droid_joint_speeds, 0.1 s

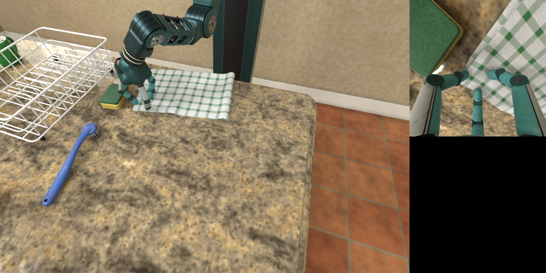R joints 9 33 83 -34 -93 -128, 566 -140 18, 0 0 -100, -34 94 0, 40, tips 0 -28 152, 25 14 152, -24 14 152. Torso joints 712. Camera 988 247 498, -57 -24 -79, -34 94 -4

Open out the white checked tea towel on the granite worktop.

[0.00, 0.00, 0.00, 0.00, 0.00, 0.00, 0.78, 0.000, 0.013, 0.000, -0.021, -0.012, 0.001, 0.015, -0.009, 0.000, 0.000]
